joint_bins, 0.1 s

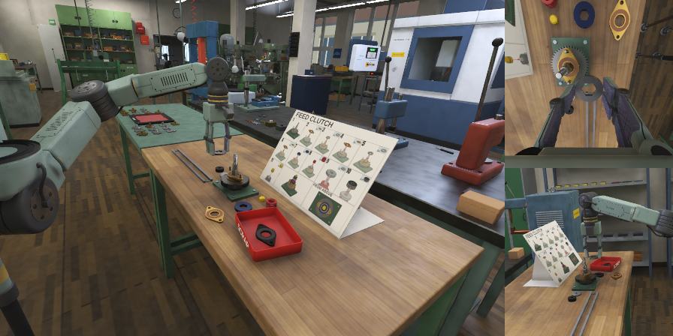R joints -68 111 77 85 69 104 64, 717 192 1023, 0 -1 -100, -100 -6 0, 47. Torso joints 618. Base. Camera 406 -575 1304, 46 80 -39, 87 -49 4

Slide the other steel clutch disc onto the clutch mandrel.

138 129 131 116 130 129 131 87 128 128 128 128
